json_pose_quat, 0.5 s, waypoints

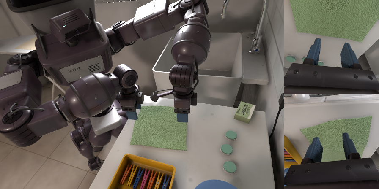R 547 127 86, 1 0 -100, -80 60 -1, 48. L 658 283 86, 0 -1 -100, -80 59 -1, 48. Camera 1078 18 608, -74 22 -63, 40 91 -15
{"right": {"position": [0.547, 0.127, 0.086], "rotation": [0.007, -0.445, 0.895, -0.001], "gripper": 0.048}, "left": {"position": [0.658, 0.283, 0.086], "rotation": [0.003, 0.450, -0.893, 0.004], "gripper": 0.048}}

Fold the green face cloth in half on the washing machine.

{"right": {"position": [0.546, 0.129, 0.018], "rotation": [0.005, -0.449, 0.893, -0.001]}, "left": {"position": [0.659, 0.284, 0.018], "rotation": [0.004, 0.452, -0.892, 0.003]}}
